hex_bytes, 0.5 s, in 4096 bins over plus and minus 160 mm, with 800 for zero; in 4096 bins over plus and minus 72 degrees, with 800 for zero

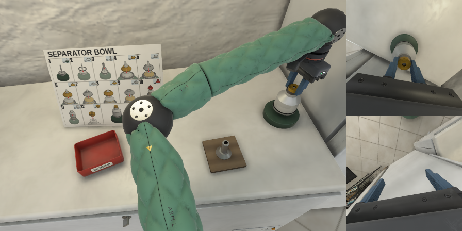R 689 423 251, 0 100 0, -97 0 24, 110. L 360 511 496, 0 100 0, -37 0 93, 32. Camera 662, -6 78 62, 100 8 0

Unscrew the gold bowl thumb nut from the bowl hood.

8077FC7FA8008008000007F98057FD7FE80019CCBF
